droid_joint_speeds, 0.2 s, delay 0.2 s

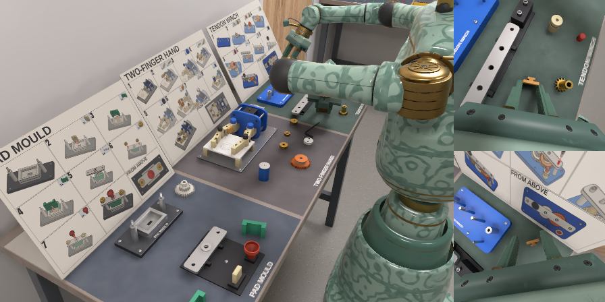R joints 78 57 -75 66 -98 71 -67, 622 -402 862, 33 37 -87, 74 -67 0, 44. L joints 92 -2 -111 98 -132 52 21, 378 -169 820, 10 -49 -86, -98 -21 0, 29. Torso joints 274. Base. Camera 67 1092 1539, 40 -71 -58, -87 -49 0

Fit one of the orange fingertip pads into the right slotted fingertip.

[-0.01, -0.01, 0.00, -0.01, 0.00, -0.01, 0.00, 0.60, 0.42, 0.27, 0.17, 0.35, 0.37, 0.10, -0.10, 1.00, 0.005, 0.000, 0.000, 0.00]
